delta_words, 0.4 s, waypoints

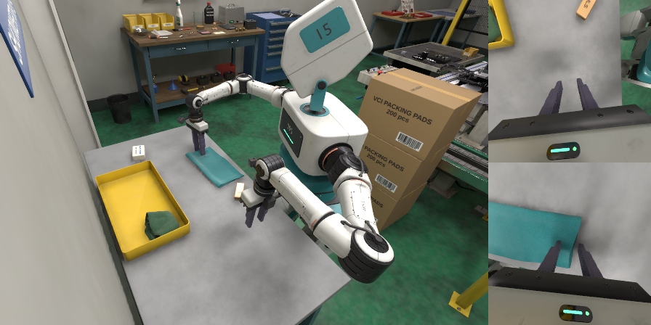R -177 800 1092, 7 99 -8, -63 10 77, 44. L 75 703 581, -8 99 11, 83 0 55, 38. Base. Camera 1636, 4 62 78, 100 -6 0

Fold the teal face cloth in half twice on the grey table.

R right 6 down 1 near 6 tipnear 1 tipright 1 close 22 L left 1 B500500500
